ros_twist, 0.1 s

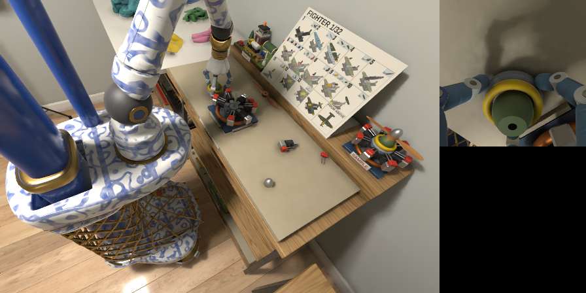R 423 189 882, 0 0 -100, 33 -94 0, 66, tips 0 -38 146, 34 18 146, -41 23 147. Base. Camera 36 -443 1451, 36 49 -80, 88 -47 10

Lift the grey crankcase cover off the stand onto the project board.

twist: {linear: {x: -0.002, y: -0.002, z: -0.017}, angular: {x: 0.00, y: 0.00, z: 0.00}}
gripper: {position: 0.051}
thumb: {thumb_x: 0.000, thumb_y: 0.000, thumb_z: 0.000}
index: {index_x: 0.000, index_y: 0.000, index_z: 0.000}
middle: {middle_x: 0.000, middle_y: 0.000, middle_z: 0.000}
cmd_vel: {linear: {x: 0.000, y: 0.000}, angular: {z: 0.00}}
